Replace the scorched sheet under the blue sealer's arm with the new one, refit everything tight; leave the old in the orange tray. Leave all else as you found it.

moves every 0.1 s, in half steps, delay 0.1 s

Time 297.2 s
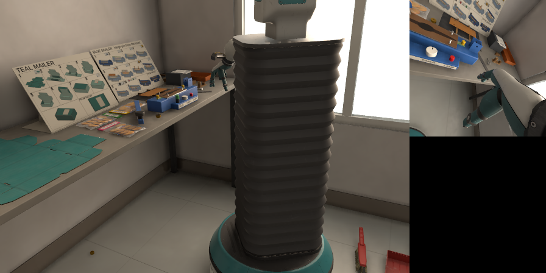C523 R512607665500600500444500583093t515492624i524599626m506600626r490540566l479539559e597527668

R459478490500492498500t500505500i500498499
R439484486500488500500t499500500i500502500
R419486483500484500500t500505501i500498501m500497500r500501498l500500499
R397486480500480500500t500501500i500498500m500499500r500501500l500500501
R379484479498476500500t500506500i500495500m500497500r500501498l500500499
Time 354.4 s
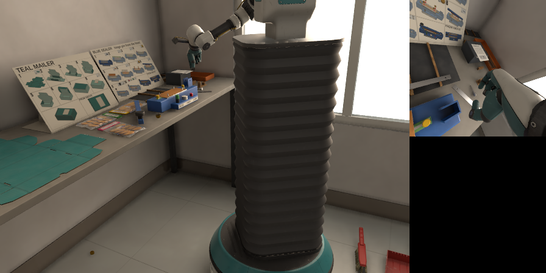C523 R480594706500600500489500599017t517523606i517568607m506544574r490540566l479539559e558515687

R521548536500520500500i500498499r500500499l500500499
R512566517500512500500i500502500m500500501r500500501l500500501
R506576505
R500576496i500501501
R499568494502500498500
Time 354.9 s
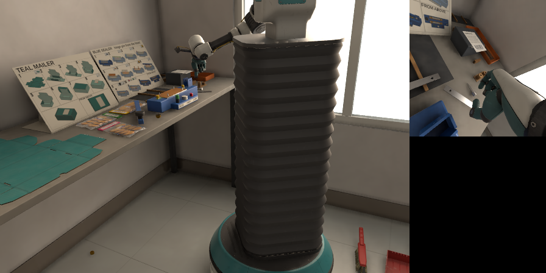C523 R483611712500600499499501600015t517526606i517569607m506543574r490540566l479539560e561538674

R497550494
R498534496
hold
R500504498
hold
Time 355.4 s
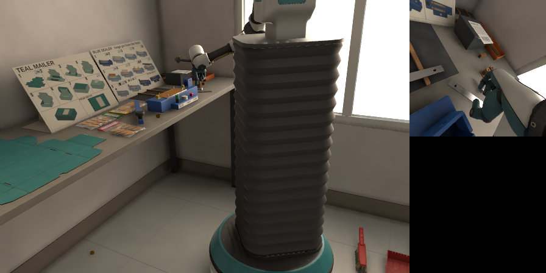C523 R483619711501600500499500600015t517526606i517568608m506543574r490540566l479539560e558545667

hold
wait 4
R500510500500504500500
R500526500500506500500
R498534500500506500500
R498530498500506500500
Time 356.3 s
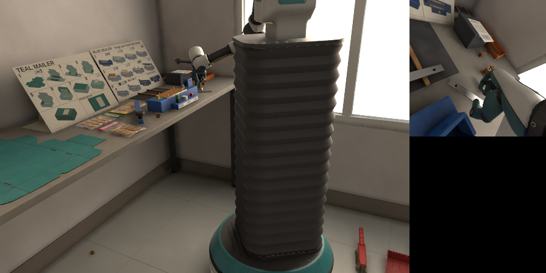C523 R483623712500600500501500600015t517526606i517568608m506543574r490540566l479539560e556548663

R498522498
R498516496
R500508496
hold
hold
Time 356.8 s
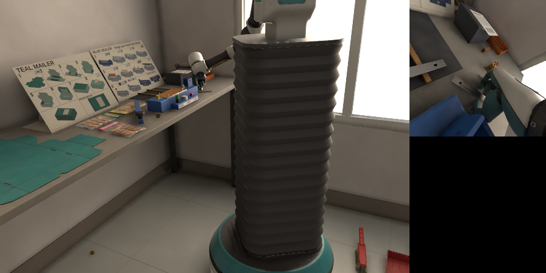C523 R482628711500600500503500600015t517526606i517568608m506543574r490540566l479539560e554551660

Rt501505500i501495500
hold
Ri501495500
Ri500495500
Rt500501500i500495500
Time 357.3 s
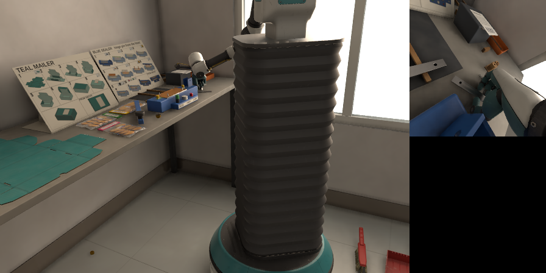C523 R482628711500600500503500600007t518530606i518563608m506543574r490540566l479539560e554551660

Rt500501500i500495500
R500498498t500503500i501495500
Rt500500499i500499499
Rt500503498i500497497m500500497r500500498l500500498
Ri500497497r500500497l501500497
Rt501504498i501495498m500500497
Rm500500497r500500497l501500497
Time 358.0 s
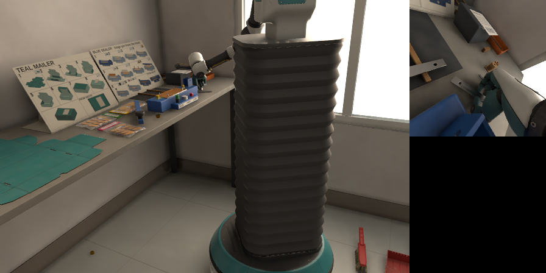C523 R483628711500600500503500600005t518532606i518560608m506544572r490540564l479539558e554551660

Rm500500497r500500497
Rt500503498m500500497l500500498
R498496498m500500497r500500497l500500498
R498490500
R498482500m500500497r500501498l500501498
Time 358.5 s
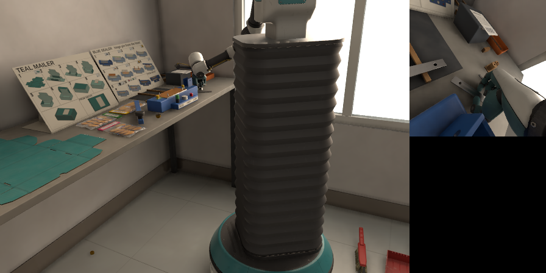C523 R482628711500600500503500600005t518532607i518560608m507544567r490540560l479539554e554550660

R500476498
R502474496
R502472498m500501499r500501499l500501499
R498468500
R498466498
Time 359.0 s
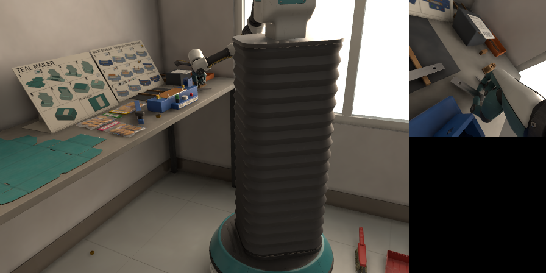C523 R482622711500600500503500600005t518532607i518560608m507544565r490541558l478541553e556547664

R500468498r499501499
R500478498
hold
hold
hold
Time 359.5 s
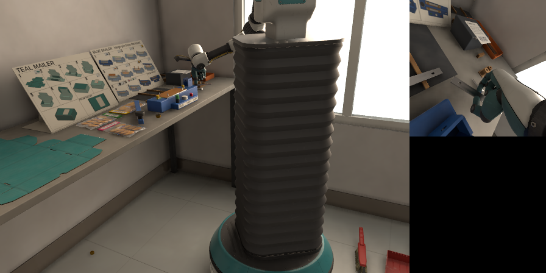C523 R483618711500600500503500600006t518532607i518560608m507545564r490542557l478541552e557545667

R498472498
R498448498
R496428498500498500500
R495422491500496500500
R486428477500488500500
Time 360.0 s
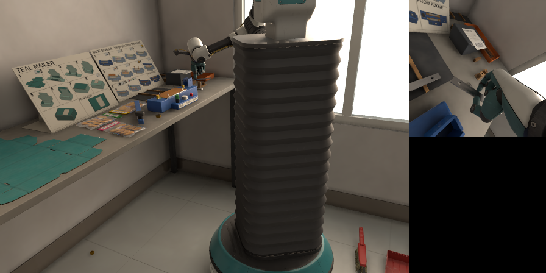C523 R482606711500600500502500600006t518532607i518560608m506545564r490542557l478541552e560535676

R475444462500480500500
R467466449500472500500
R461482440500466500500
R456492434500462500500
R454494433500460500500
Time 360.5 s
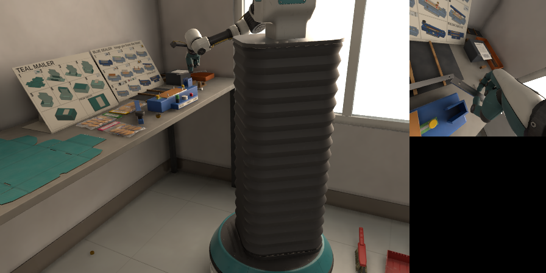C523 R474598699500600500478499598006t518532607i518560609m506545564r490542557l478541552e560535676

R452496431500460500500
R454498431500460500500
R454500430500460502500
R454500430500460502500
R454498430500460502500
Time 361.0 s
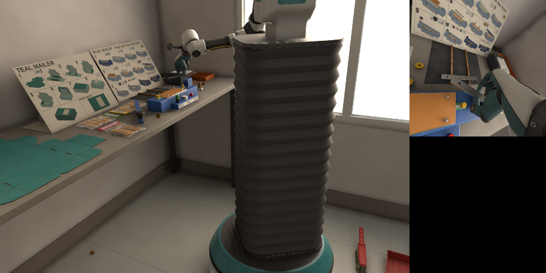C523 R462598682499600500446499584006t518532607i518560609m507545564r490542557l478541552e557547664

R454496431502460502500
R454496431502460502500
R456498432500462500500
R462498438500466500500
R465500447500470502500
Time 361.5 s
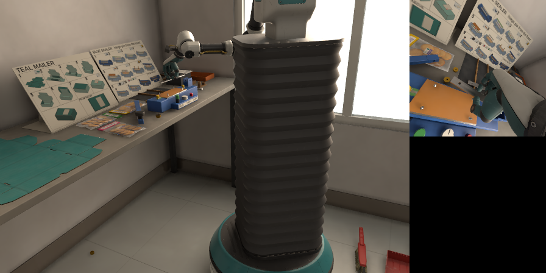C523 R452598667499600501423499564006t518532607i518560609m506545564r490542557l478541552e553555654

R474512459500476502500
R481524470498482500500
R490530483
R495526491500496500500
R498514496
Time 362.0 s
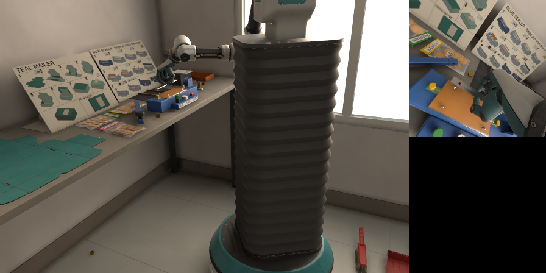C523 R446604660499600500414499551006t518532607i518560609m507545564r490542557l478541552e549559645

hold
R500498498
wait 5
R502502498498500502500
R502508498496500502500
R502510498496500500500
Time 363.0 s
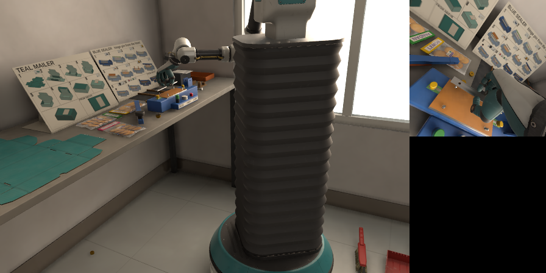C523 R447605659498600499414499551006t518532607i518560609m507545564r490542557l478541552e550560645

R500508498496500500500
R498506498
hold
R498498498
hold
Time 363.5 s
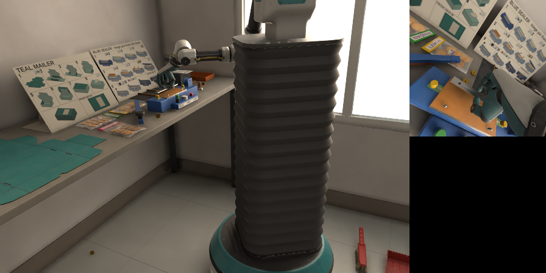C523 R446608659498600497414500551006t518532607i518560609m506545564r490542557l478541552e549560645

R500498496
R503500494
R504500496
R504498500
R502498502
R500498502
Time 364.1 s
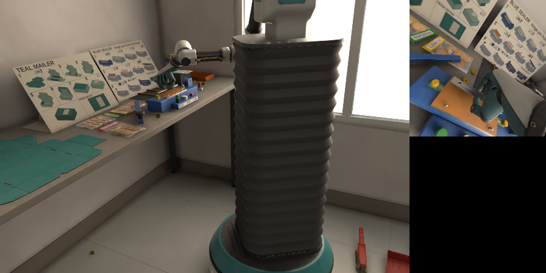C523 R447608659498600497414500551006t518532607i518560609m507545564r490542557l478541552e550560645

R498498500
R496498500
R496500496
hold
R501498494
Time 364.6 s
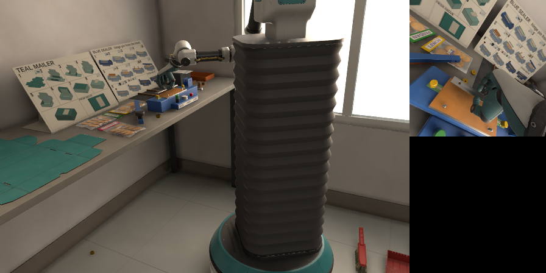C523 R446608660498600497414500551006t518532607i518560609m506545564r490542557l478541552e549560645

R502498496
R504498496
R504498498
R502498502
R500500502
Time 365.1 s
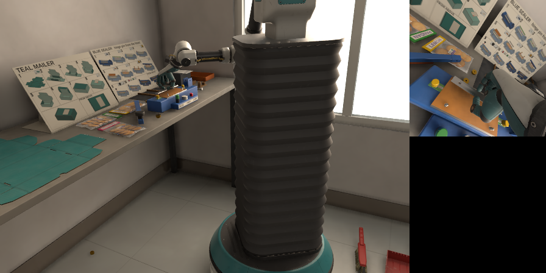C523 R447609659498600497414500551005t518532607i518560609m507545564r490542557l478541552e550560644

R500502500
R500504498
hold
R500500498
hold
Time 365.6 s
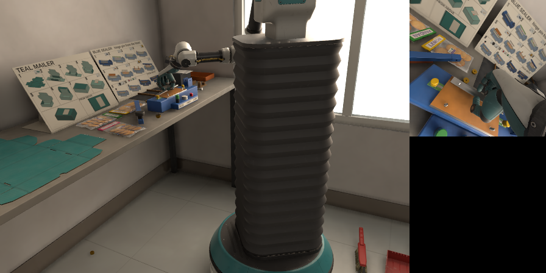C523 R447610659498600497414500551005t518532607i518560609m507545564r490542557l478541552e550560644

hold
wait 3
R498498500t498503498
hold
R498498500
R498498502
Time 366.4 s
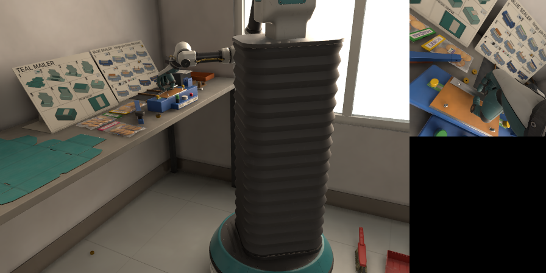C523 R446610660498600497414500551005t518532607i518560609m506545564r490542557l478541552e549560644

R500498500
R504496496
R507496495
R505496494
hold
